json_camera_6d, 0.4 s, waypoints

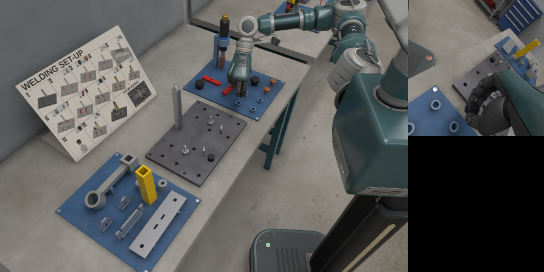R 139 -167 1155, 0 65 76, -24 74 -63, 16, tips 15 30 124, 23 60 125, 6 60 125, -10 41 57, -21 41 51. Base. Camera 860, 1 -65 -76
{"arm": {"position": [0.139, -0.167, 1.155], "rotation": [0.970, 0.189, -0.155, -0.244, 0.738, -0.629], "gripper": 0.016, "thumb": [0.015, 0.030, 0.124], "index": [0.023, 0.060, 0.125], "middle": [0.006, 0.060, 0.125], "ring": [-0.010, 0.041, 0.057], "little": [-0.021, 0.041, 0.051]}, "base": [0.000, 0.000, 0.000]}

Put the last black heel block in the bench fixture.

{"arm": {"position": [0.106, -0.097, 1.087], "rotation": [0.970, 0.187, -0.157, -0.244, 0.733, -0.635], "gripper": 0.001, "thumb": [0.016, 0.048, 0.118], "index": [0.022, 0.052, 0.122], "middle": [0.006, 0.051, 0.120], "ring": [-0.011, 0.043, 0.055], "little": [-0.021, 0.042, 0.050]}, "base": [0.000, 0.000, 0.000]}
